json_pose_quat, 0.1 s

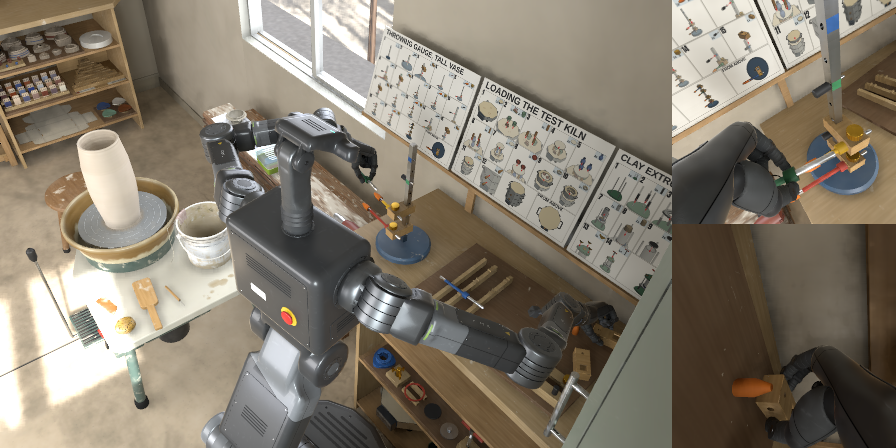R 599 -526 33, 20 -60 -77, 98 15 14, 39, tips 15 20 124, 23 74 126, 6 74 125, -10 40 66, -21 39 59. L 484 235 219, -10 -27 -96, -94 34 0, 5, tips 16 -33 124, 16 -60 125, 7 -45 63, -10 -43 56, -22 -42 50. Base. Camera -604 -685 1315, 53 51 -67, 69 -72 0
{"right": {"position": [0.599, -0.526, 0.033], "rotation": [0.292, 0.631, 0.699, -0.166], "gripper": 0.039, "thumb": [0.015, 0.020, 0.124], "index": [0.023, 0.074, 0.126], "middle": [0.006, 0.074, 0.125], "ring": [-0.010, 0.040, 0.066], "little": [-0.021, 0.039, 0.059]}, "left": {"position": [0.484, 0.235, 0.219], "rotation": [0.119, 0.569, -0.809, 0.085], "gripper": 0.005, "thumb": [0.016, -0.033, 0.124], "index": [0.016, -0.060, 0.125], "middle": [0.007, -0.045, 0.063], "ring": [-0.010, -0.043, 0.056], "little": [-0.022, -0.042, 0.050]}, "base": [0.000, 0.000, 0.000]}

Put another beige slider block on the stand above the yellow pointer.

{"right": {"rotation": [0.294, 0.631, 0.698, -0.167], "gripper": 0.030, "thumb": [0.015, 0.024, 0.124], "index": [0.023, 0.068, 0.126], "middle": [0.006, 0.069, 0.125]}, "left": {"rotation": [0.120, 0.570, -0.809, 0.085], "gripper": 0.000, "thumb": [0.018, -0.046, 0.120], "index": [0.018, -0.047, 0.121], "ring": [-0.010, -0.043, 0.055]}}
